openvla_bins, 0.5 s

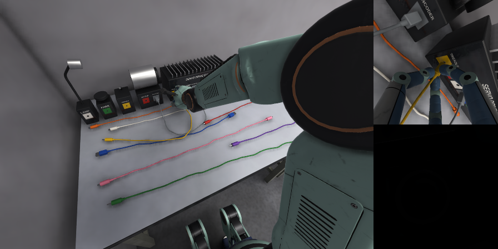R -42 -126 673, -33 -19 92, 68 -73 10, 8, tips 0 -11 146, 14 7 150, -9 4 146. Base. Camera 466, 0 -67 -75

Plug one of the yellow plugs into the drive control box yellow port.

128 125 128 128 128 128 0 128 128 128 128 128 128 128 128 128 128 128 128
